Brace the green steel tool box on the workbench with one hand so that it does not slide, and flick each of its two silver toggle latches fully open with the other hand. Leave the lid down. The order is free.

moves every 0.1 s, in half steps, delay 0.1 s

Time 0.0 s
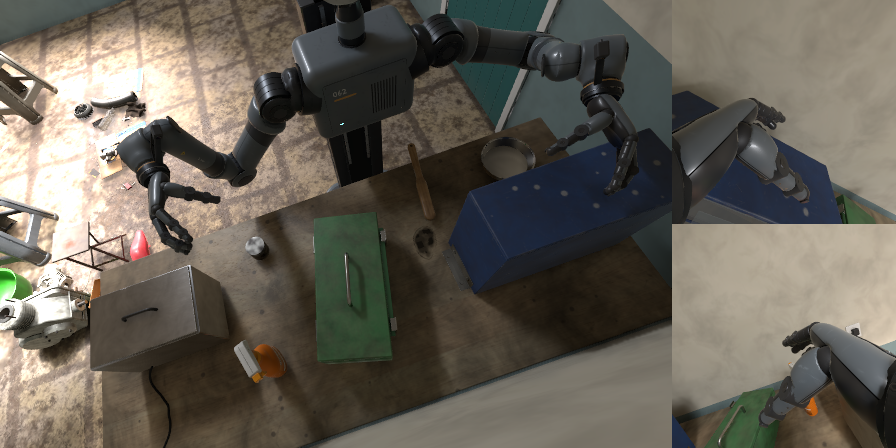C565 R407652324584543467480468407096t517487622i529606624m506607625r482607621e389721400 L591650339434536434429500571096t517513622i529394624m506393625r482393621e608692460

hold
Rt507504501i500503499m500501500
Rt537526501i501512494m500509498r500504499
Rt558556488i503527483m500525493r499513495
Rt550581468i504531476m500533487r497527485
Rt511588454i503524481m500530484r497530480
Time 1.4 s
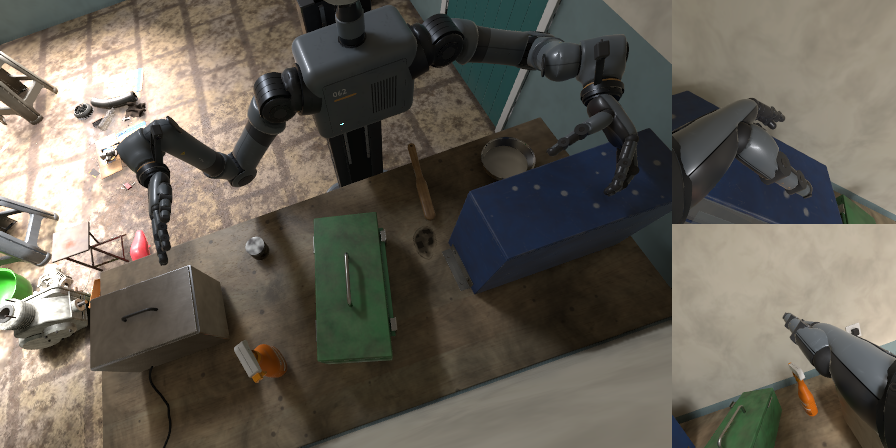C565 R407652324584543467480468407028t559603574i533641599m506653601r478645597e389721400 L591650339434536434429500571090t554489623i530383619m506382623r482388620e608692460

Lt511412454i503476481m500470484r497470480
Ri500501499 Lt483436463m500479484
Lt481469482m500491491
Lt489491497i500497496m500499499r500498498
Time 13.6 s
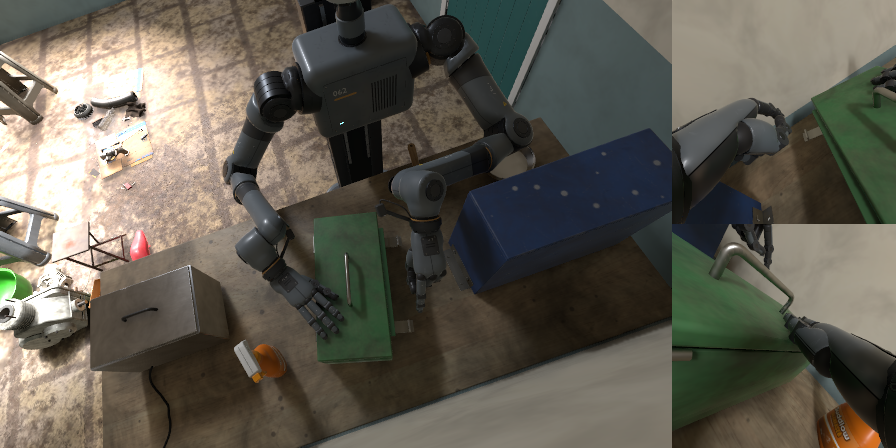C565 R455723294528591470565459436029t557603574i533643596m506653601r478644597e390721398 L517701301489596475478523595000t536423595i530390621m506460565r487462559e580695392

L499504493
Rr501493506
hold
R497530500i499493507 L499502496
R497520500m500484514 L499494496
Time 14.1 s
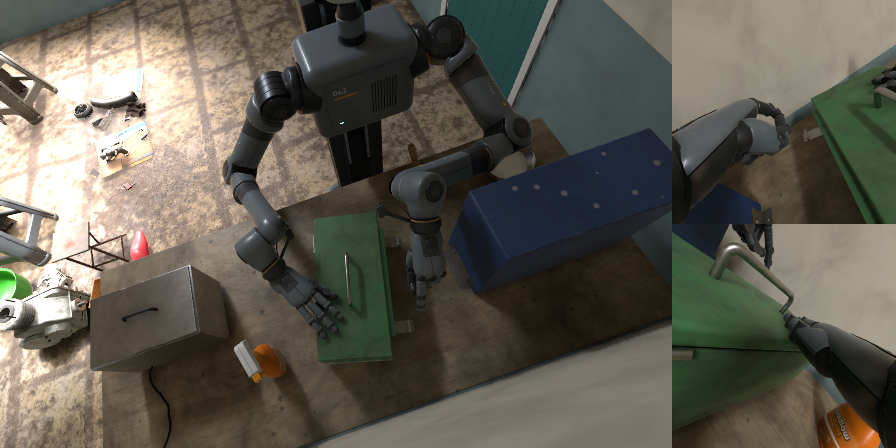C565 R455723294528591470565459436029t557603574i533643596m506653601r478643597e390721398 L517701301489596475478523595000t536423595i530390621m506460565r487462559e580695392

R499506501r501494506 L500484500
R498484507r501495506 L501472510
R496462517m500487511 L503464521
R495438534m500489509r500499502 L506460540
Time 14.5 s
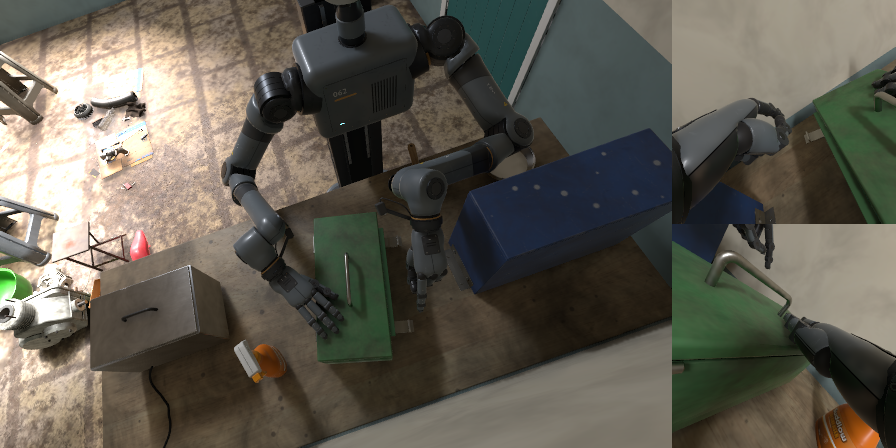C565 R455719295526593474566463435022t557603574i533637602m506646608r479639602e389719395 L517697302489596475478522595000t536423595i530390621m506460565r487462559e581694391

R494426548i500504496m500497503r500504496 L508462557
R495434555i501506494m500509493r499506494 L509472559
R494450553m500511491 L508482549
R493470541m500509491 L506490534
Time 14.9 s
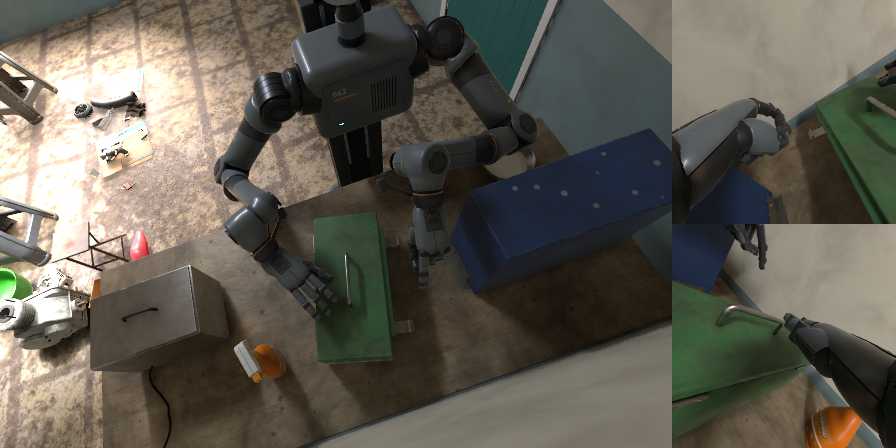C565 R454705305524594475567465434023t558603574i533641598m506644610r478643599e385716397 L519690313489596474478523595000t536423595i530390621m506460565r487462559e584694395

R494484527i500501499m500506493 L504494523
R498492513 L502498511
hold
Rm500501499
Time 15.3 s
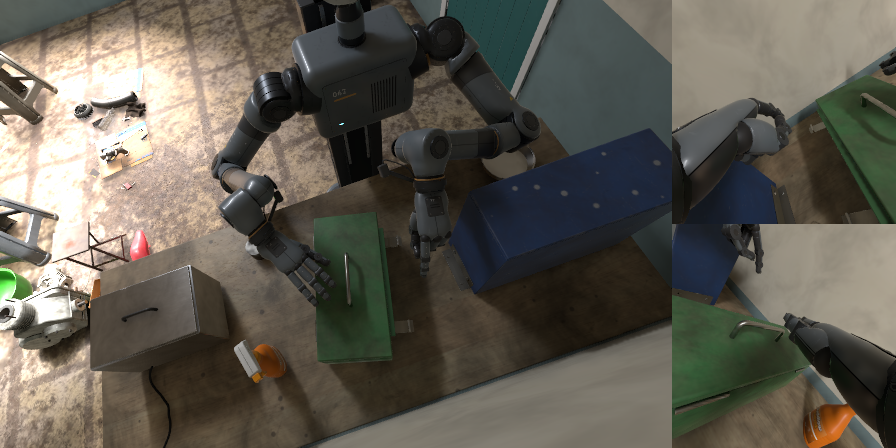C565 R453702310524594476567466434028t557603574i533643596m506652602r478644597e384715399 L520688317489596475478523595000t536423595i530390621m506460565r487462559e585695396

hold
hold
hold
L500500503
L501498504
